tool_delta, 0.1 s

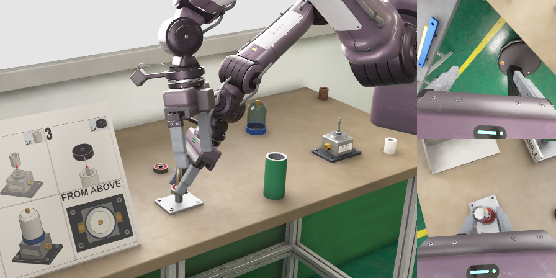R -51 711 1372, -50 85 -18, -34 0 94, 36. L -13 517 1122, 14 97 -21, 35 15 92, 110. Camera 762, 1 40 92, 100 -2 0

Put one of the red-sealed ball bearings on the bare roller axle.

R500499500500500500516 L500500500
